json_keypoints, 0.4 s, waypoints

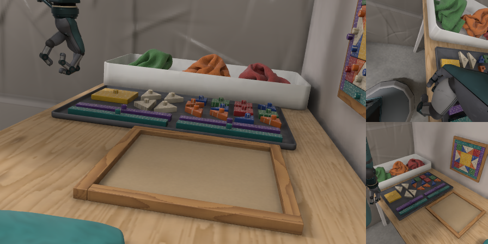R 222 245 861, -40 -37 -84, 61 58 -54, 11, tips 17 28 106, 17 66 107, 6 43 74. Base. Camera 623 -667 1033, -6 96 -28, 99 9 9
{"arm": {"points": [270.1, 289.3, 962.0, 212.5, 236.3, 869.7, 231.5, 254.5, 852.7], "thumb": [17.2, 28.3, 106.3], "index": [17.4, 65.9, 107.5], "middle": [6.3, 43.3, 74.0]}, "base": [0.0, 0.0, 0.000]}

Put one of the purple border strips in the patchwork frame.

{"arm": {"points": [412.7, 228.3, 1008.7, 353.5, 215.2, 903.9, 381.0, 225.3, 891.9], "thumb": [17.0, 27.8, 106.3], "index": [17.0, 66.0, 107.5]}}
